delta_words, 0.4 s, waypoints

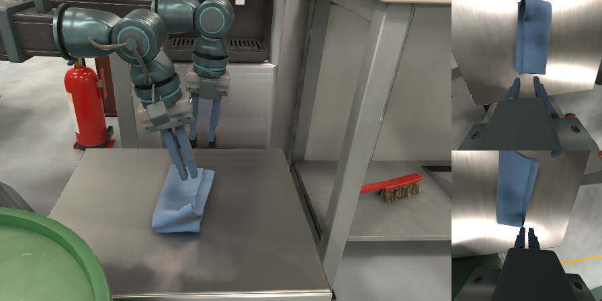R -55 354 510, 26 97 1, 97 -26 4, 6. L -39 361 659, -10 99 0, -99 -10 -5, 28. Camera 909, 2 52 85, 100 -3 0

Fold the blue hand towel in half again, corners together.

R left 3 up 15 near 1 tipright 11 open 2 L left 5 near 2 tipright 1
